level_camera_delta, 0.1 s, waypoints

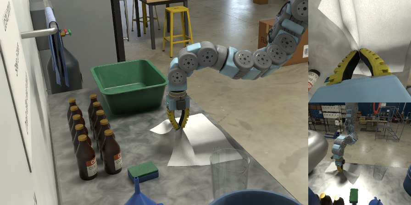R 49 713 1310, -1 100 -1, 96 2 27, 1. Base. Camera 783, -3 42 91, 100 7 0

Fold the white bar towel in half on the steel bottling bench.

R533478509500500499499 B500500500
